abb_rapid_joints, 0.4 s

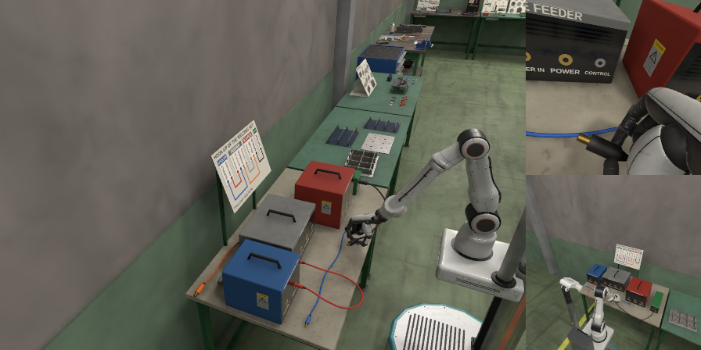R joints -12 13 137 -128 13 165, 559 108 48, 9 30 -95, 88 -47 -6, 7, tips 24 46 154, 25 84 156, 9 64 89, -14 61 80, -31 59 72. Torso joints 559. Base. Camera 305 1560 1318, 39 -76 -52, -90 -44 -3
MoveAbsJ [-12.0,13.1,137.2,-128.0,13.2,165.2], vmax, fine, tool0;
g_MoveTo 6.9;
Set_thumb [24.1,45.5,154.5];
Set_index [25.4,83.8,155.8];
Set_middle [9.2,63.6,89.0];
Set_ring [-14.0,60.6,79.8];
Set_little [-31.1,59.0,72.4];
Set_torso [558.9];
Set_base [0.0,0.0,0.0];

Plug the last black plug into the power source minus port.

MoveAbsJ [-11.6,12.8,137.3,-126.6,13.0,164.0], vmax, fine, tool0;
g_MoveTo 0.0;
Set_thumb [26.2,66.4,144.5];
Set_index [29.0,64.9,145.9];
Set_middle [9.2,63.7,89.0];
Set_ring [-14.1,60.2,80.0];
Set_little [-30.3,58.6,72.4];
Set_base [0.0,0.1,0.0];
